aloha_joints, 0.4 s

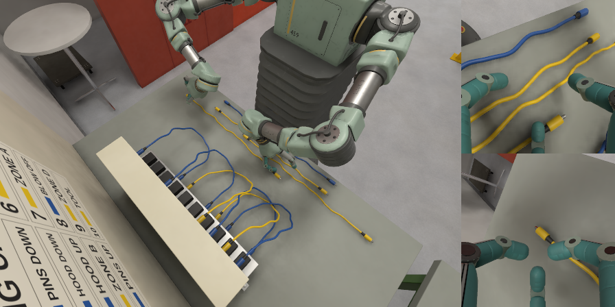R joints 80 40 -118 116 113 -134 46, 385 -348 66, -2 -67 -74, 3 74 -67, 25, tips 0 -20 133, 18 10 133, -18 10 133. L joints 79 16 -117 102 129 -123 46, 355 183 37, -23 57 -79, 2 81 59, 79, tips 0 47 146, 41 -24 146, -41 -24 147. Torso joints 464. Base. Camera 762 331 839, -31 -36 -88, -71 70 -3
[1.373, 0.287, -2.040, 1.783, 2.248, -2.143, 0.806, 0.55, 0.000, 0.047, 0.146, 0.041, -0.024, 0.146, -0.041, -0.024, 0.147, 1.405, 0.693, -2.054, 2.030, 1.971, -2.342, 0.806, 0.17, 0.000, -0.020, 0.133, 0.018, 0.010, 0.133, -0.018, 0.010, 0.133, 0.464, 0.000, 0.000, 0.000]

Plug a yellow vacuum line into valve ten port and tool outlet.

[1.438, 0.234, -2.059, 1.753, 2.244, -2.185, 0.783, 0.38, 0.000, 0.035, 0.136, 0.031, -0.018, 0.136, -0.031, -0.017, 0.136, 1.392, 0.698, -2.049, 2.026, 1.954, -2.339, 0.792, 0.17, 0.000, -0.020, 0.133, 0.018, 0.010, 0.133, -0.018, 0.010, 0.133, 0.464, 0.000, 0.000, 0.000]
